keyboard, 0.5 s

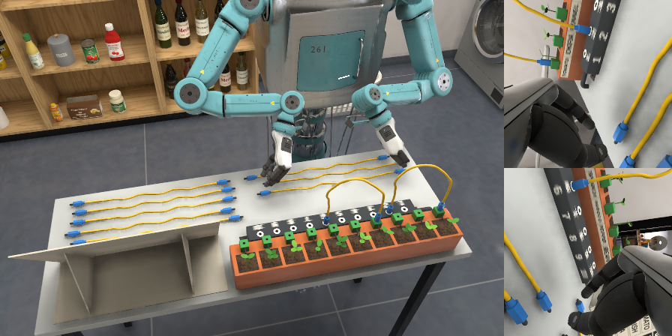R 30 914 827, -55 82 -15, 22 -3 -98, 13, tips 15 27 124, 15 66 126, 7 44 74. L 442 932 915, 57 82 8, -18 3 98, 13, tips 15 -27 124, 15 -67 125, 6 -44 74. Base. Camera 987, -1 72 69, 100 1 0

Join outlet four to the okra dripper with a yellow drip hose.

R> d3 f29 s1 j1 L> f19 s1 x1
